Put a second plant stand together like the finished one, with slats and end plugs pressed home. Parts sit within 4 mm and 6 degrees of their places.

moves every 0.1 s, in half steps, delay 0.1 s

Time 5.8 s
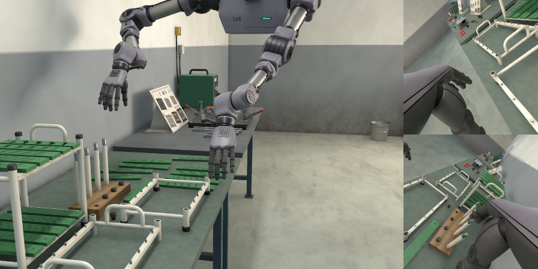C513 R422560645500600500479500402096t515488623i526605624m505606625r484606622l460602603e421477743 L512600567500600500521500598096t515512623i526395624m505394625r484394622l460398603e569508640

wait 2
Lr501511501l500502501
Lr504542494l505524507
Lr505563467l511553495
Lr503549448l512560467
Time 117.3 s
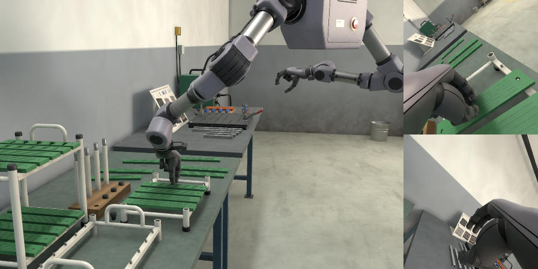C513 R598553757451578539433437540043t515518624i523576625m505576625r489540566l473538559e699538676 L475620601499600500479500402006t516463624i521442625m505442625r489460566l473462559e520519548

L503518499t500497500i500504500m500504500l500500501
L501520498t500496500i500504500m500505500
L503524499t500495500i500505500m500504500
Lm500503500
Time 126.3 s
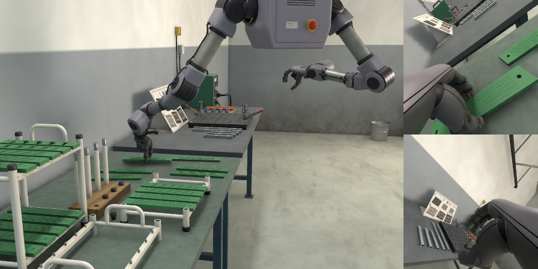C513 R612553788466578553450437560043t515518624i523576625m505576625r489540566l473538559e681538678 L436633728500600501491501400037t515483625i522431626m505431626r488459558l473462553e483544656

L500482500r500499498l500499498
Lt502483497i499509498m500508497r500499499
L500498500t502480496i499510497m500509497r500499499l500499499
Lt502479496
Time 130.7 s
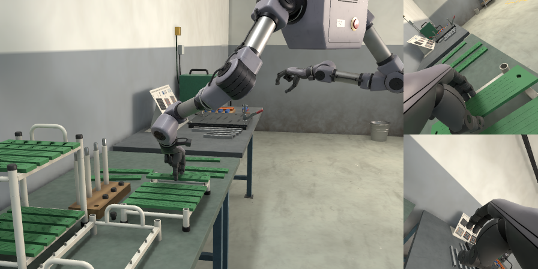C513 R598553755451578539433437540043t515518624i523576625m505576625r489540566l473538559e699538674 L478620616500600502478502402037t516483625i522432626m505432625r488457555l472460551e525529552

hold
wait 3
L500500500
L499500502
hold
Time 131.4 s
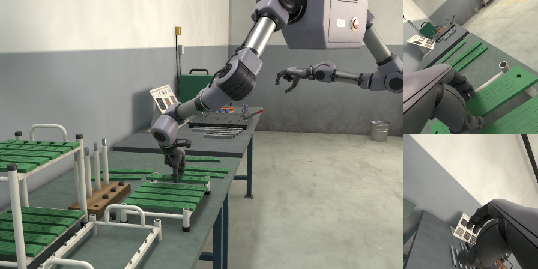C513 R598553755451578539433437540043t515518624i523576625m505576625r489540566l473538559e699538674 L478621616500600501478501402037t516483625i522432626m505432625r488457555l472460551e525529552

hold
hold
L502502501500498500500
L502506501
L502512501
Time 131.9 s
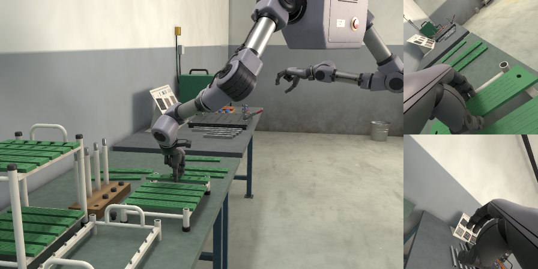C513 R598553755451578539433437540043t515518624i523576625m505576625r489540566l473538559e699538674 L478621616500600501479501402037t516483625i522432626m505432625r488457555l472460551e526529553

L500514500
L500510500
Lt503479496
hold
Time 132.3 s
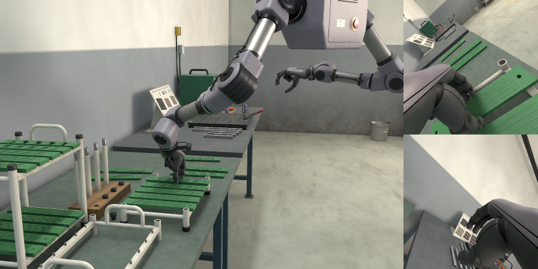C513 R597553755451578539433437540043t515518624i523576625m505576625r489540566l473538559e699538674 L478623616500600501479501402037t516484625i522432626m505432625r488457555l472460551e526531554

hold
L504500520t503468491i499516495m500514494r500500501
L508502540t504460487i498520493m500518492
L513500563t504458487m500516494
L515498576502500501500t504458487i499516495m500514495
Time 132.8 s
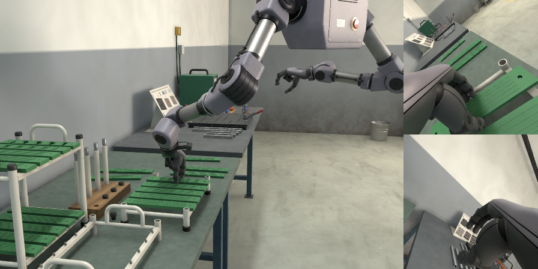C513 R597553754451578539433437540043t515518624i523576625m505576625r489540566l473538559e699538674 L479624620500600500479500402036t516485625i522435625m505435624r488457556l472460551e529535558

L516498581m500513495r500500499
L516498579
L516498575
L514498561
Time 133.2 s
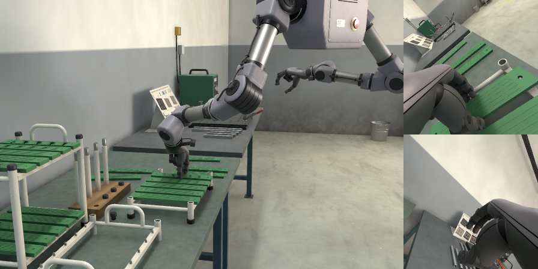C513 R597553755451578539433437540043t515518624i523576625m505576625r489540566l473538559e699538674 L482624634500600500479500402036t516486625i522435625m505435625r488457556l472460551e533543567

hold
L501498511
hold
hold
